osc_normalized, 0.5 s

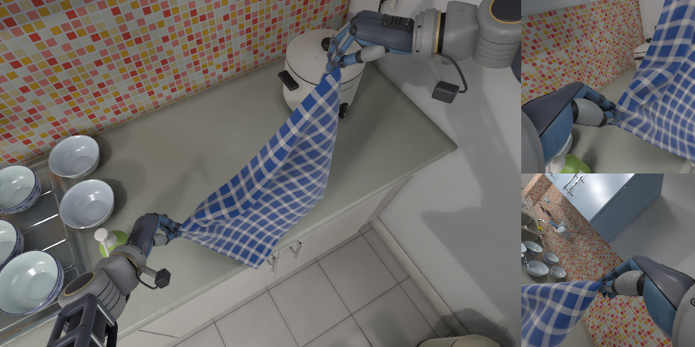R 793 -193 1392, 37 40 -84, 66 51 54, 0, tips 11 39 104, 18 42 105, 3 41 106, -10 39 103. L 791 147 1100, 3 -55 -83, -93 30 -23, 0, tips 12 -32 105, 18 -43 106, 4 -40 105, -11 -39 103. Camera 503 102 1759, 42 -23 -88, -49 -87 0

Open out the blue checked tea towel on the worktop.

[0.184, -0.260, -0.208, -0.110, 0.071, -0.545, 1.00, 0.000, 0.000, 0.000, 0.000, 0.000, 0.000, 0.000, 0.000, 0.000, 0.000, 0.000, 0.000, 0.192, 0.187, 0.406, 0.319, -0.254, 0.344, 1.00, 0.000, 0.000, 0.000, 0.000, 0.000, 0.000, 0.000, 0.000, 0.000, 0.000, 0.000, 0.000]
